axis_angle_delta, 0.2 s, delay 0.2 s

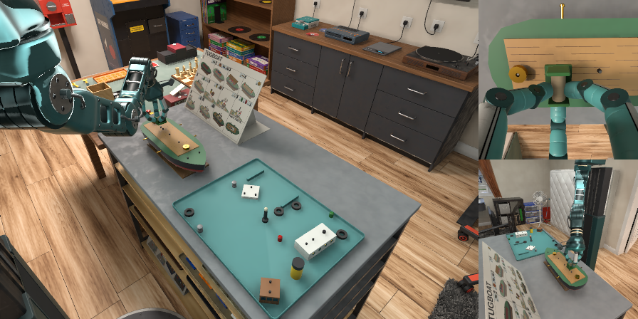R 482 456 974, 3 -1 -100, -53 -85 -1, 13, tips 0 -15 151, 14 8 152, -12 7 151. Base. Camera 42 -527 1586, 52 58 -63, 75 -67 0

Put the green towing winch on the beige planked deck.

position: 0.0 -0.1 -1.2; rotation: 0.81 -0.45 -0.36 0.5; gripper: 0.0; thumb: 0.0 0.7 -0.4; index: -0.9 -0.8 -0.6; middle: 0.5 -0.4 -0.3
base: 0.0 0.0 0.0
